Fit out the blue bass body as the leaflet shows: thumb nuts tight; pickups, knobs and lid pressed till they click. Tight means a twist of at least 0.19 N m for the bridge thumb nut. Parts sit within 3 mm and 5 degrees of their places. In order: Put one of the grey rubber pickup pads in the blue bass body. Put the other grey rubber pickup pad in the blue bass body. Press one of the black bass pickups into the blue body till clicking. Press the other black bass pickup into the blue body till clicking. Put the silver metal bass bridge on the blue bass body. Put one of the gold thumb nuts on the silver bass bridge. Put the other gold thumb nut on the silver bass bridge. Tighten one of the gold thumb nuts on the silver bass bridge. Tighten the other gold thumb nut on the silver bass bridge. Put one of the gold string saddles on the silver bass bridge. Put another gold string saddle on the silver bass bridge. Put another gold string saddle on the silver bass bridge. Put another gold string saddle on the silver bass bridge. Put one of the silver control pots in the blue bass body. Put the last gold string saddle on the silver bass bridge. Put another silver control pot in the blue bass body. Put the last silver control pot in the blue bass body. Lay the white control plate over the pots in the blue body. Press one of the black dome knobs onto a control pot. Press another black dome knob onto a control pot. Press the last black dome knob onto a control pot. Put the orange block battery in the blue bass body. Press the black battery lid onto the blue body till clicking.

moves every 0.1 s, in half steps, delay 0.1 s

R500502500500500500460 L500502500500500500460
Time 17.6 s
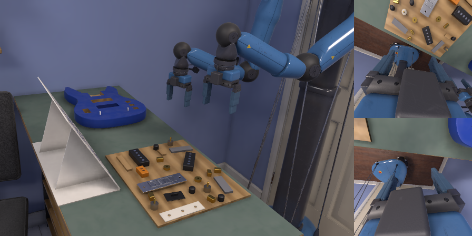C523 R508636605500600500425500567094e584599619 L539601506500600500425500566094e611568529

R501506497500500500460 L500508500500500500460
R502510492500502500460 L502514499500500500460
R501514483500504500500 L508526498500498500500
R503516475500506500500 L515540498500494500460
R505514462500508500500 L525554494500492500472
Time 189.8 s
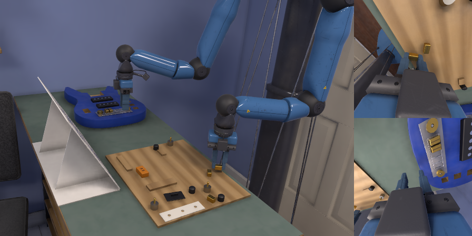C523 R452640585500600500469500595032e528596604 L546656507500600500400500509024e623600529

R566504436500506500500 L526438454500510500500
R579504423499508498500 L535452434500514500500
R589504415499508498500 L542470420499518498500
R594504412498508501500 L552486405499522498500
R594504409498510501500 L556498393499526498500
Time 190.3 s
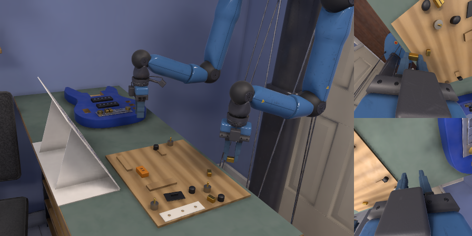C523 R471640567500600501475499597032e540598603 L554641492499600500402499521024e623600529

R594504409499510498500 L556504393499526498500
R594504409499508498500 L553504399497524499500
R594502409499508498500 L545504416497520499500
R594504409499510498500 L535504431499516498500
R594504409499510498500 L527504448499512498500
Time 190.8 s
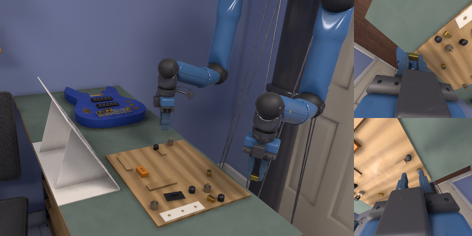C523 R500640539499600501484499599032e547599601 L569640463499600500410499544024e619599522

R594504409497508499500 L518504465499508498500
R593510410497508499500 L510504482
R591518411498510497500 L503502493
R583534418498508497500
R572548430499506498500 L500504500
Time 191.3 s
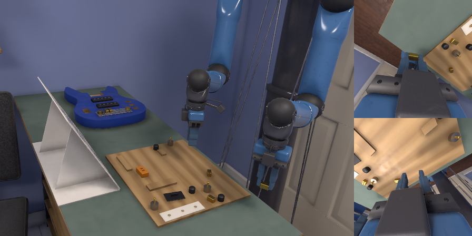C523 R523642517500600500492500600032e547597592 L573640456500600500412500548024e618599520

R559554443499506498500
R545552456497504499500 L500504500
R531542469497502499500
R516528481499502498500
R506514491
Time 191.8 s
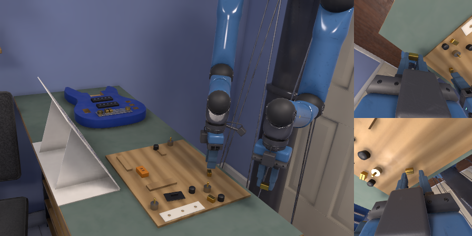C523 R538654503500600500497500600032e549595582 L573640456500600500412500548024e618599520

hold
R500504500
hold
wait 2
R499518498500502500500
R500530496500504500500
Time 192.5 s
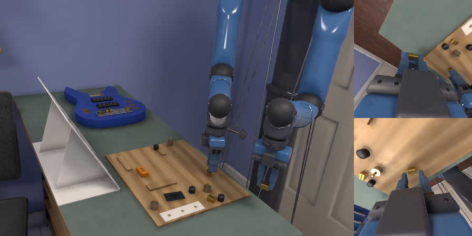C523 R539655502500600500497500600032e549595581 L573640456500600500412500548024e618599520

R500526496
R499518498
hold
R500506500
R500504500500500500479
